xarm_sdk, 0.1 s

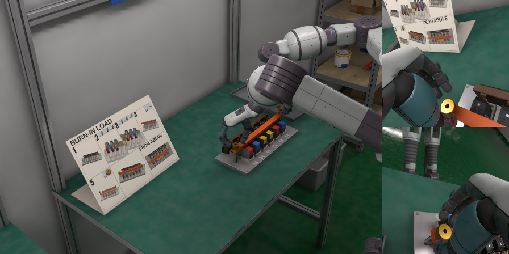R 594 -355 114, 1 1 -100, -66 75 0, 38, tips 21 28 153, 33 86 155, 9 87 154. L 712 -34 120, 1 -2 -100, -88 -48 0, 38, tips 21 -29 153, 33 -87 154, 9 -87 154. Base. Camera 289 1453 1176, 32 -78 -54, -93 -36 -3
right.set_servo_cartesian([594.1, -354.9, 114.4, -179.9, 1.0, -138.5])
right.set_gripper_position(271)
right.move_thumb(21.4, 28.5, 153.5)
right.move_index(33.4, 86.5, 155.1)
right.move_middle(9.5, 87.2, 154.2)
left.set_servo_cartesian([711.9, -33.9, 120.4, 179.8, -1.0, -61.5])
left.set_gripper_position(272)
left.move_thumb(21.4, -28.7, 152.8)
left.move_index(33.4, -87.4, 154.1)
left.move_middle(9.2, -86.8, 154.1)
base.move(0.0, 0.0, 0.0)

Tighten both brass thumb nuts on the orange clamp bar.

right.set_servo_cartesian([595.0, -353.7, 110.2, -180.0, -0.1, -123.7])
right.set_gripper_position(161)
right.move_thumb(21.4, 37.8, 153.5)
right.move_index(33.4, 78.7, 155.1)
right.move_middle(9.5, 79.5, 154.8)
left.set_servo_cartesian([711.2, -32.3, 114.6, 180.0, 0.0, -35.8])
left.set_gripper_position(263)
left.move_thumb(21.5, -30.2, 152.8)
left.move_middle(9.2, -85.8, 154.1)
